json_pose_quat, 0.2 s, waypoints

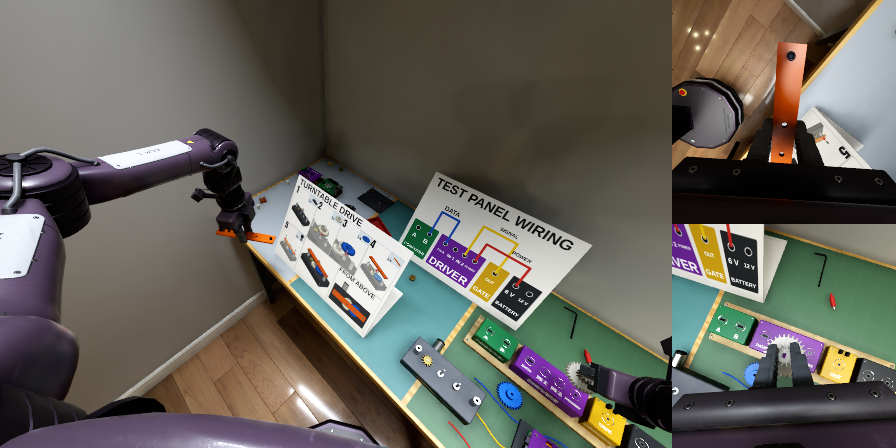R 368 -461 182, 51 -7 -86, -14 -99 0, 14. L 560 373 183, 0 0 -100, 100 0 0, 25. Base. Camera 132 16 780, 65 14 -75, 20 -98 0
{"right": {"position": [0.368, -0.461, 0.182], "rotation": [0.019, 0.962, -0.069, 0.265], "gripper": 0.014}, "left": {"position": [0.560, 0.373, 0.183], "rotation": [0.001, 0.709, 0.705, -0.001], "gripper": 0.025}, "base": [0.000, 0.000, 0.000]}

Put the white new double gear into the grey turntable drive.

{"right": {"gripper": 0.000}, "left": {"position": [0.560, 0.373, 0.184], "gripper": 0.000}, "base": [-0.003, -0.003, -0.004]}
